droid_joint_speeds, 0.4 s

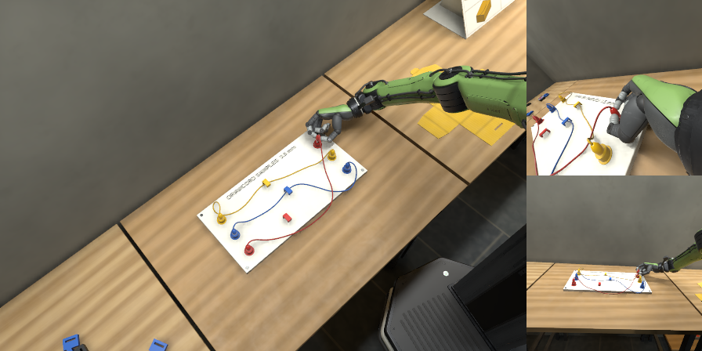R joints -18 50 30 53 123, 293 -615 44, 72 49 -49, 57 -82 1, 2, tips 17 34 106, 19 59 107, 7 44 67, -10 42 59. Torso joints 795. Base. Camera 684 17 1104, -16 -48 -86, -91 41 -6

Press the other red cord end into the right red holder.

[0.02, -0.02, -0.02, 0.00, -0.01, 1.00, 0.003, 0.001, 0.000, 0.000, 0.000, 0.000, 0.000, 0.000, 0.000, 0.000, 0.000, 0.000, 0.000, 0.000, 0.000, 0.000]
